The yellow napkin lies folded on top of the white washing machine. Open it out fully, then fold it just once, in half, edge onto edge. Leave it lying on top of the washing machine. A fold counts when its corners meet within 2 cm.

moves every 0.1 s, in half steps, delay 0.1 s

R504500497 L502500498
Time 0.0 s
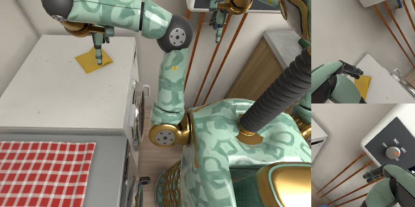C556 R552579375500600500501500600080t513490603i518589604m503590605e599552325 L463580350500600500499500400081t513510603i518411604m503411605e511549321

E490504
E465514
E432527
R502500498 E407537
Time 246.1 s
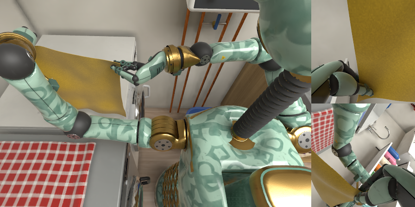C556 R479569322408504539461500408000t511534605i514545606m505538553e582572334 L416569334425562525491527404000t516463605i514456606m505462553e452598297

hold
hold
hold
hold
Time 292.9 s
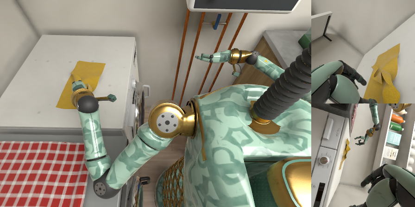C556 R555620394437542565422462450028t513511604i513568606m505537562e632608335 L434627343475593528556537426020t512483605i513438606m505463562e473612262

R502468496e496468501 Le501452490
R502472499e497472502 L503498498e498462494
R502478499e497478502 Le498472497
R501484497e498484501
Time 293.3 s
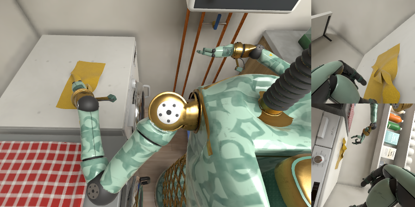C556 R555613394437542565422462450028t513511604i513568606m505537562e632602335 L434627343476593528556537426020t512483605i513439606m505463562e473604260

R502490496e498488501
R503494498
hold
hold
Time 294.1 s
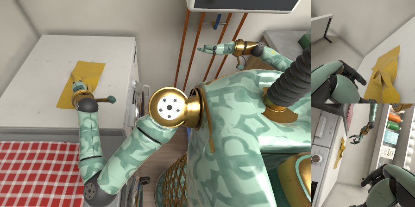C556 R555612394437542565422462450028t513511604i513568606m505537562e632600335 L434629344475590535551544426022t512484605i513437606m505463562e473600258

L497520509522518512500e501498497
L497520509521518510500
L496520512521518510500
L496518512521518510500
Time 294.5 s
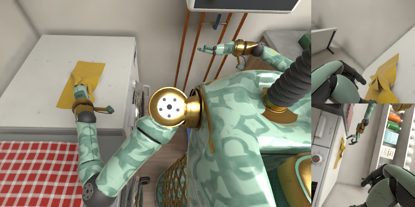C556 R555611394437542565422462450028t513511604i513568606m505537562e632600335 L432633348474581553537559428023t512485605i513437606m505463562e473601259

L497518509520516509500
L499510506513510506500
L500502500
hold
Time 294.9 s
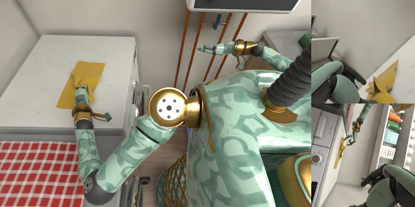C556 R555612394437542565422462450028t513511604i513568606m505537562e632600335 L431635350475574562528567431023t512485605i513437606m505463562e472602260

hold
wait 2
L503498501
L504498499
hold
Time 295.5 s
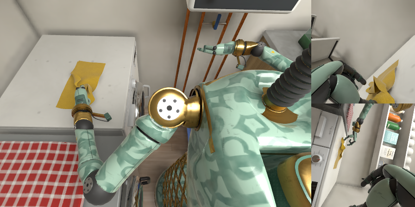C556 R555612394437542565422462450028t513511604i513568606m505537562e632600335 L432635350475574562528567431023t512485605i513437606m505463562e472602260

hold
hold
hold
Le492492503
hold
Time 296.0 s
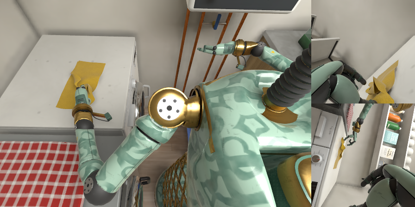C556 R555611394437542565422462450028t513511604i513568606m505537562e632600335 L432635350475574562528567431023t512485605i513437606m505463562e472601260

Le492492503
hold
Le488486503
Le483480504
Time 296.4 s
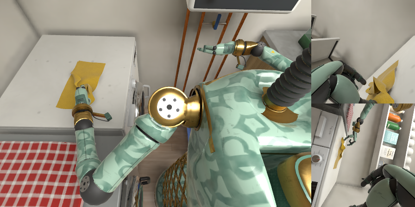C556 R555611394437542565422462450028t513511604i513568606m505537562e632600335 L432635350475574562528567431023t512485605i513437606m505463562e470599261

Le480476506
Le477470508
Le472460511
Le467454519
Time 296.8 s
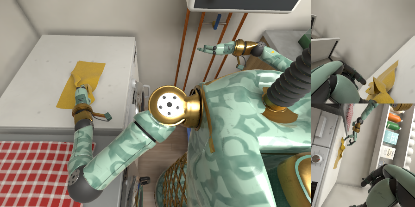C556 R555611394437542565422462450028t513511604i513568606m505537562e632600335 L432635350475574562528567431023t512485605i513437606m505463562e465592262

Le464448528
Le466446532
L502496499503494498500t501494500i500506500e477466527
L501494502508482490500e493498512
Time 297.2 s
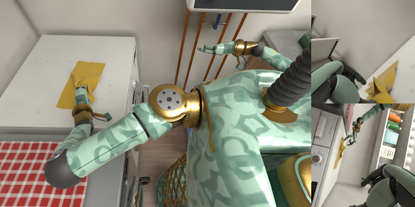C556 R555612394437542565422462450028t513511604i513568606m505537562e632600335 L432635350475574562530567432021t512484605i513438606m505463562e459582267

L501494502512474485500i500506500
L503494501512472485500t500495500i500505500
L501494502512472485500t500499499i500503499
L500496500514472484500t500494498i501507498m500500499
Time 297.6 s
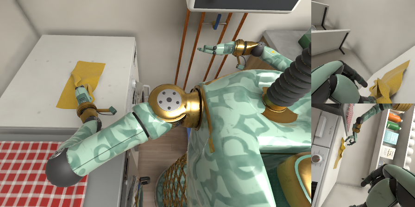C556 R555611394437542565422462450028t513511604i513568606m505537562e632600335 L432634351470572563550568446011t513478604i513445605m505463562e460585267

L501498502514472484500t500499500i500503500m500501500
L501498502512472485500t500495499i500506499m500500499
L501500502512472485500t500491498i501509497m500500497
L501500502514474484500t500500501i500497501m500500501
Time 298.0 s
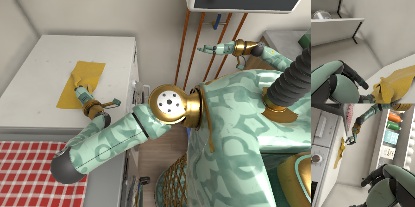C556 R555611394437542565422462450028t513511604i513568606m505537562e632600335 L431634351465570563568565466002t513472603i514452604m505463561e459589270

L501502502512474485500
L503504501512472485500i499493502m500500502
L503504501512472485500e505532518
L501502502514472484500
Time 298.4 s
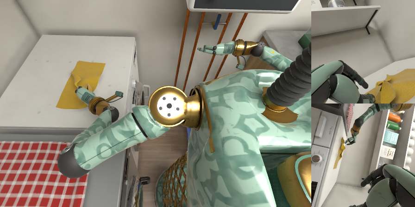C556 R555611394437542565422462450028t513511604i513568606m505537562e632600335 L431635352460568561580559487007t513475605i513446606m505464562e460594273

L501502502514472484500
L500504500512472485500
L500502500510480489500
L502500499
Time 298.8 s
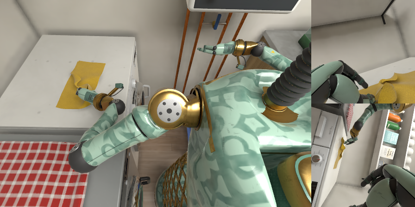C556 R555612394437542565422462450028t513511604i513568606m505537562e632600335 L430635353456567559586550508008t513475605i513446606m505464562e461600277

L502500499502498499500
hold
hold
L497502502
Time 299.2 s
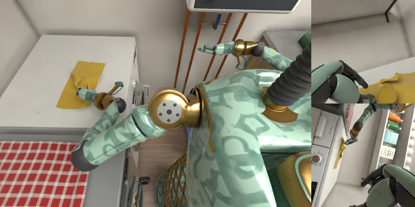C556 R555611394437542565422462450028t513511604i513568606m505537562e632600335 L430636353455567559586549509008t513475605i513446606m505464562e461601277

L493506507
L491508508
L493508507
L494508509
